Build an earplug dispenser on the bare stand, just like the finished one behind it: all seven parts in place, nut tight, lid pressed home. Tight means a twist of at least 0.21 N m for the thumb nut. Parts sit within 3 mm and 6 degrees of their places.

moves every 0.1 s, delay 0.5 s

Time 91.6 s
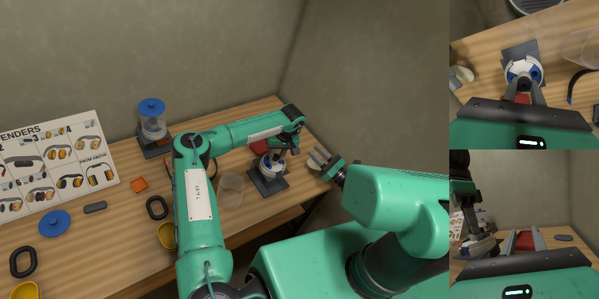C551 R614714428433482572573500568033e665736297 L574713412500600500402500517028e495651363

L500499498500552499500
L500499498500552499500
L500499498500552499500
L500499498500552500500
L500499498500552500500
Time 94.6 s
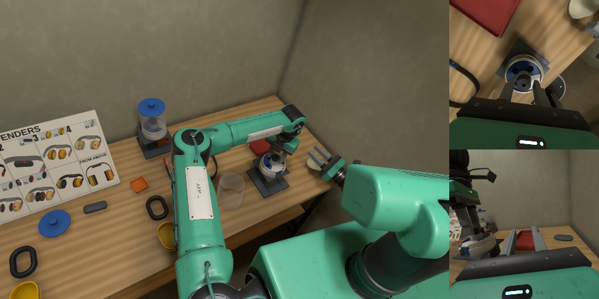C551 R615714428433482572573500568033e665736297 L574713412500600500591500458039e495648364

L500499499500444500500e500507499
L499499499500444500500
L499499499500445500500
L499498499501445500500
L499499499501444500500
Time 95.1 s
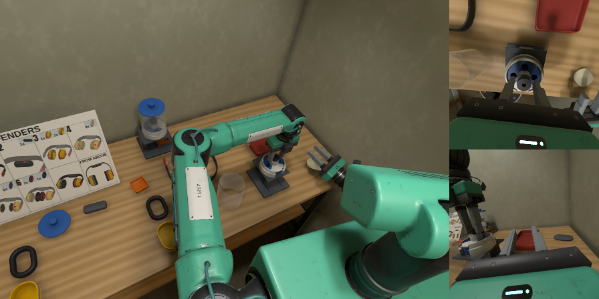C551 R615714428433482572573500568033e665736297 L575713412500600499583500556039e496649364

L499499499500444500500
L499499499500444500500
L500499499500445500500
L500499498500445500500
L499499499500444500500
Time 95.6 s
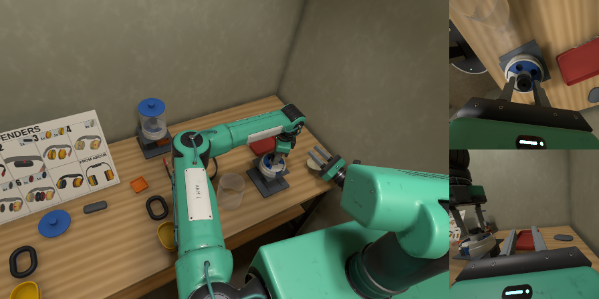C551 R615714428433482572573500568033e665736297 L574713412500600500494500600039e495650363

L499499499500444500500
L499499499500445500500
L499499498500445500500
L499499498500445500500
L499499499500444501500
